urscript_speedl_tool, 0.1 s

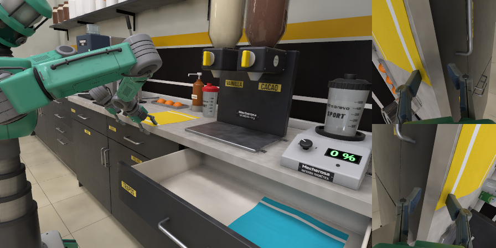R -160 298 1059, 49 72 49, 51 -70 50, 49. L -321 298 1220, 50 72 49, -51 69 -51, 51. Base. Camera 1188, 1 25 97, 100 -4 0

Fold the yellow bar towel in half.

speedl(in_tool([-0.001, -0.007, -0.045, -0.46, -0.02, -0.03]), a=5) # right
rq_move(212) # right
speedl(in_tool([-0.001, 0.010, -0.040, 0.46, 0.01, 0.00]), a=5) # left
rq_move(206) # left
set_base([0.000, 0.000, 0.00])
